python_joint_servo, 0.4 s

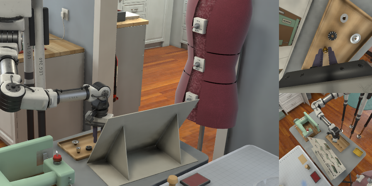R joints 13 73 -102 114 69 -87 -42, 530 311 36, 0 0 -100, -57 -82 0, 18. Torso joints 666. Base. Camera 2052 -250 901, -84 41 -37, 41 91 7
arm.servo_j([0.236, 1.266, -1.778, 1.993, 1.211, -1.514, -0.732])
arm.gripper.move(0.018)
torso.move(0.666)
base.move(0.000, 0.000, 0.000)

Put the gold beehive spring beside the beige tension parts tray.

arm.servo_j([0.238, 1.260, -1.787, 1.987, 1.201, -1.506, -0.736])
arm.gripper.move(0.016)
